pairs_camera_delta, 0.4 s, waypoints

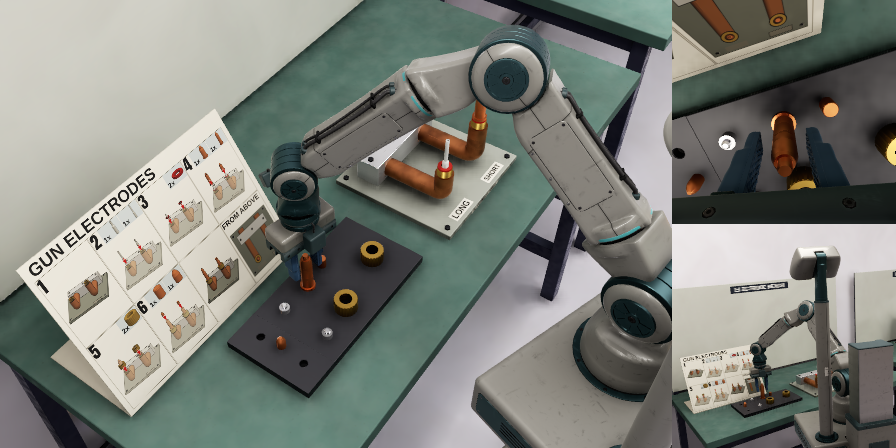R -52 70 1395, 5 66 75, 75 -52 41, 38. Camera 1979, -3 -66 -75

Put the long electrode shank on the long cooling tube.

position x=+1 y=+4 z=+4 rotation rx=+0.1 ry=-0.1 rz=+0.1
